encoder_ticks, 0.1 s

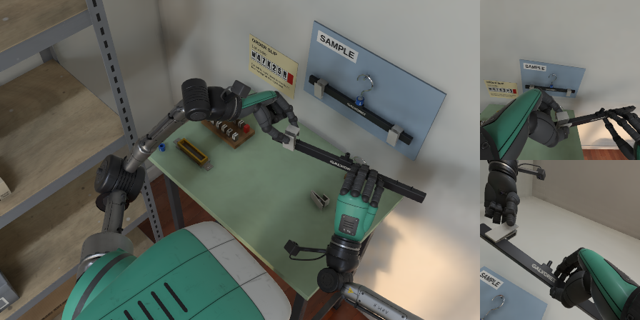R joints 133 58 -124 141 -37 -83 110, 508 -114 355, 100 9 2, -3 10 100, 18, tips 15 24 125, 21 58 125, 4 57 125, -13 55 121, -27 54 109. L joints 91 35 -32 106 75 -87 74, 512 49 391, 4 -73 -69, -100 1 -6, 14, tips 15 -27 124, 15 -67 125, 6 -45 62, -10 -43 56, -22 -42 51. Torso joints 196. Base. Camera -115 -176 1144, 54 29 -79, 48 -88 0
3561,2713,633,3654,1629,1101,3295,18,15,24,125,21,58,125,4,57,125,-13,55,121,-27,54,109,3083,2448,1689,3258,2896,1056,2893,14,15,-27,124,15,-67,125,6,-45,62,-10,-43,56,-22,-42,51,196,0,0,2048

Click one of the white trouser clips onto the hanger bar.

3550,2706,642,3652,1630,1082,3307,3,17,52,116,20,44,119,5,49,122,-12,51,120,-27,54,109,3070,2453,1690,3263,2892,1065,2888,0,16,-39,121,18,-53,122,6,-45,62,-10,-43,55,-21,-42,51,196,0,0,2048
